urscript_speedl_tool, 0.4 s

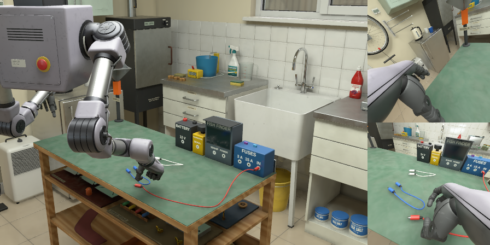R -157 691 1377, -37 90 24, 68 9 73, 14, tips 16 26 108, 23 67 110, 5 43 74, -11 40 66, -27 38 60. L -647 553 1836, 15 99 7, 34 2 -94, 96, tips 15 12 123, 26 -105 124, 5 -106 125, -16 -106 122, -40 -102 103. Base. Camera 741, 0 32 95, 100 0 0

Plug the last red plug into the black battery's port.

speedl(in_tool([0.016, 0.002, 0.087, 0.10, -0.02, -0.21]), a=5) # right
rq_move(218) # right
set_thumb([0.000, 0.000, 0.000]) # right
set_index([0.000, 0.000, 0.000]) # right
set_middle([0.000, 0.000, 0.000]) # right
set_ring([0.000, 0.000, 0.000]) # right
set_little([0.000, 0.000, 0.000]) # right
speedl(in_tool([0.000, 0.000, 0.000, 0.00, 0.00, 0.00]), a=5) # left
rq_move(0) # left
set_thumb([0.000, 0.000, 0.000]) # left
set_index([0.000, 0.000, 0.000]) # left
set_middle([0.000, 0.000, 0.000]) # left
set_ring([0.000, 0.000, 0.000]) # left
set_little([0.000, 0.000, 0.000]) # left
set_base([0.000, 0.000, 0.000])
